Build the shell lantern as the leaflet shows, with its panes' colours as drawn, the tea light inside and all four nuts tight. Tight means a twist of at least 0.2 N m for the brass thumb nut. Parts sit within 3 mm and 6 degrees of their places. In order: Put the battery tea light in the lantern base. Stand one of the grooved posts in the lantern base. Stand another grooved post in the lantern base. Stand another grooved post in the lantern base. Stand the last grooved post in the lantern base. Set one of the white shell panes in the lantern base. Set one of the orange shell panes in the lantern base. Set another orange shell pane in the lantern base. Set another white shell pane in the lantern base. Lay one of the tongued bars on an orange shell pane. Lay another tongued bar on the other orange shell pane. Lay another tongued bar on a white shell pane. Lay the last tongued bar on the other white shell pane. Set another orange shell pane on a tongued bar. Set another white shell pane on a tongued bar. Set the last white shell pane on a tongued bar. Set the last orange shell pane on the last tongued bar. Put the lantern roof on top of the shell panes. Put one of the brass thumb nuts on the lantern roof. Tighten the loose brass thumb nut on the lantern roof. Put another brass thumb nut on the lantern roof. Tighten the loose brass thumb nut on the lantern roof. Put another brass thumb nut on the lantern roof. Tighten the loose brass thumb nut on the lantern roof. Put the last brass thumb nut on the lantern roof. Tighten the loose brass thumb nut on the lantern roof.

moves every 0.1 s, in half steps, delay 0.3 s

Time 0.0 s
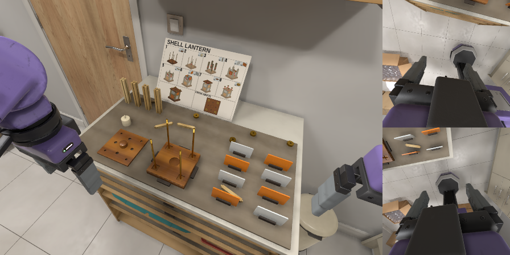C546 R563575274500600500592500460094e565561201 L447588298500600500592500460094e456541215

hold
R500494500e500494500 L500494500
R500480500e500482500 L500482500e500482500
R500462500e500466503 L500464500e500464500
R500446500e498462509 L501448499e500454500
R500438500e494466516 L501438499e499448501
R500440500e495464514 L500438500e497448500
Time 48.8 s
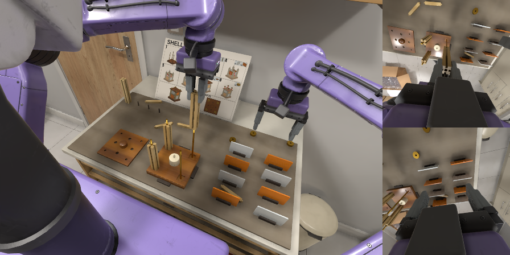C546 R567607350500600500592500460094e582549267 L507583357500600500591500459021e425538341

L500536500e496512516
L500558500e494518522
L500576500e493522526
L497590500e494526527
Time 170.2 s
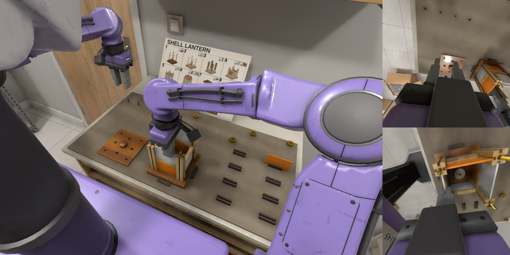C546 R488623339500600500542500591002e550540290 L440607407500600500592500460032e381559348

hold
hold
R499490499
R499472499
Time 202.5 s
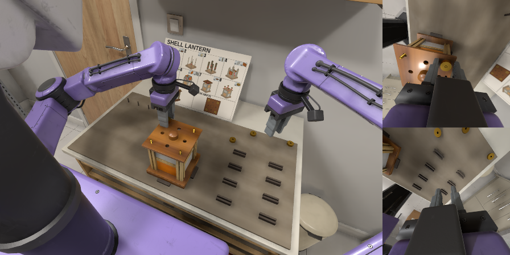C546 R567607350500600500590500544024e582549267 L485615368500600500538500593037e406590367

L500498500500370500500
L500498500500370500500e488460492
L500498500500370500500
L500498500499370499500
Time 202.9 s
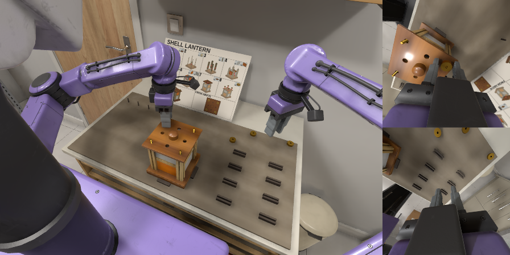C546 R567607350500600500590500544024e582549267 L485615368500600500492500600037e404585366

L500498500499368499500e491454486
L500500500500368500500
L500500500500370500500e494460486
L500500500500370500500
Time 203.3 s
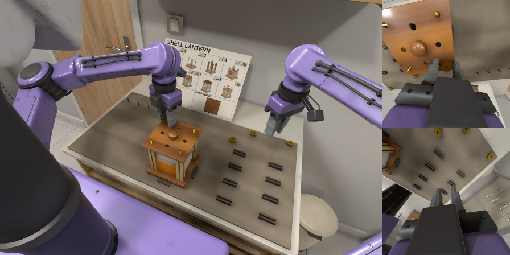C546 R567607350500600500590500544024e582549267 L485615368500600500421500561037e402577364

L499500499500370500500
L499500499500370500500e499456480
L500498500500370500500
L501498499500370500500e502458480
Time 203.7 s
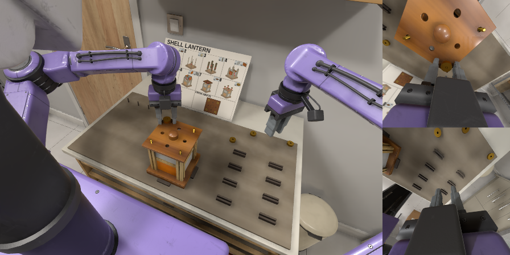C546 R567607350500600500590500544024e582549267 L485615368500600500402500482037e401569362

L501498501500368500500
L500500500500368500500e506456476
L500500500499370499500
L500498500499370499500e507456471
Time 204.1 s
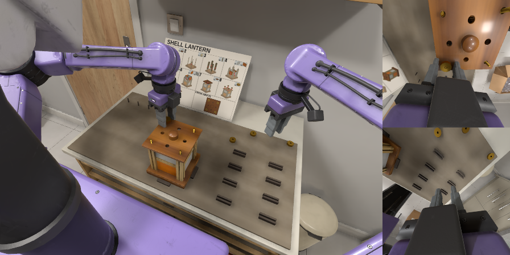C546 R567607350500600500590500544024e582549267 L484615368500600500447500415037e401560358

L500498500500370500500
L500498500500368500500e514454467
L501500499500370500500
L501500499499370499500e518456462
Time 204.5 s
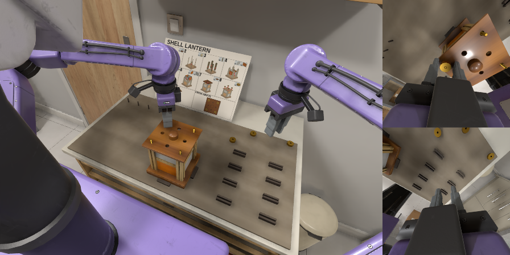C546 R567607350500600500590500544024e582549267 L484615368500600500528500404037e402552353

L499500499499370499500
L497498500499370499500e525454455
L497498500500370500500
L500498500500370500500e534458450
